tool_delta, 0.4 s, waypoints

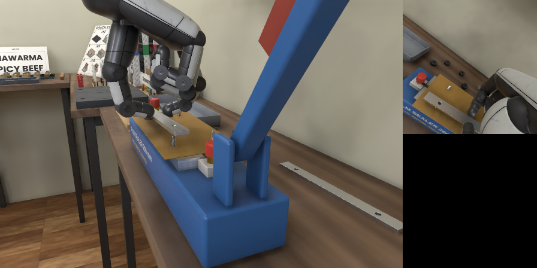R -59 114 421, 0 100 0, 92 0 38, 3, tips 24 48 155, 26 81 157, 9 64 89, -15 60 80, -31 60 73. Base. Camera 205, 0 31 95, 100 0 0

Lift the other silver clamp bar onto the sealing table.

R500499494500500500497t501507497i501494497m500500500r500500500l501500500 B500500500
